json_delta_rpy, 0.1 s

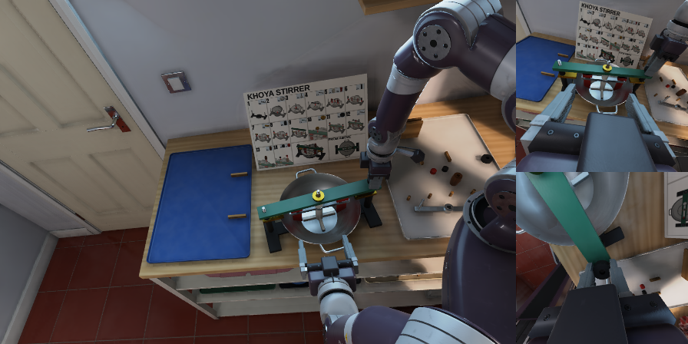R 273 -380 167, 0 0 -100, 15 -99 0, 29. L 381 -131 228, 29 -87 -40, -95 -32 0, 94. Base. Camera 339 147 937, 29 -52 -80, -95 -26 -18

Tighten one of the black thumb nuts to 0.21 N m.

{"right": {"position": {"x": 0.0, "y": 0.5, "z": -0.1}, "rotation": {"roll": -0.2, "pitch": 0.2, "yaw": -9.3}, "grip": 0.24}}
